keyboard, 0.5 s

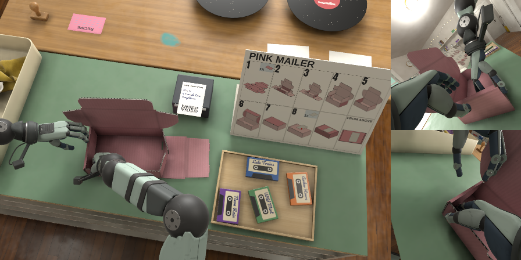R -285 1066 295, -25 91 -34, -26 27 93, 32, tips 31 45 100, 22 89 104, 3 90 105, -13 84 104. L -336 993 371, 50 87 -5, -84 46 -30, 44, tips 12 -11 104, 17 -67 105, 3 -68 105, -10 -68 102. Base. Camera 1100, 1 92 38, 100 -1 0

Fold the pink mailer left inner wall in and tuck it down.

R> x15 L> d17 f1 w10 i9 e9 j10
